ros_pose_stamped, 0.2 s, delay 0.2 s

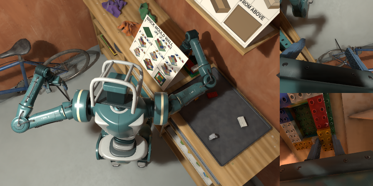R 502 -395 77, 0 1 -100, -56 83 1, 31. L 200 423 117, 0 0 -100, 0 100 0, 110. Base. Camera -377 -117 1320, 42 2 -91, 4 -100 0
right_pose: {position: {x: 0.5017, y: -0.3951, z: 0.0768}, orientation: {x: -0.293, y: 0.956, z: 0.005, w: 0.003}}
right_gripper: {position: 0.0306}
left_pose: {position: {x: 0.2002, y: 0.4235, z: 0.1175}, orientation: {x: 0.000, y: 1.000, z: 0.000, w: 0.002}}
left_gripper: {position: 0.1100}
base: {forward: 0.0000, left: 0.0000, turn_left: 0.000}

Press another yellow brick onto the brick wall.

right_pose: {position: {x: 0.5017, y: -0.3952, z: 0.0668}, orientation: {x: -0.293, y: 0.956, z: 0.005, w: 0.004}}
right_gripper: {position: 0.0227}
left_pose: {position: {x: 0.2002, y: 0.4236, z: 0.1175}, orientation: {x: 0.000, y: 1.000, z: 0.000, w: 0.002}}
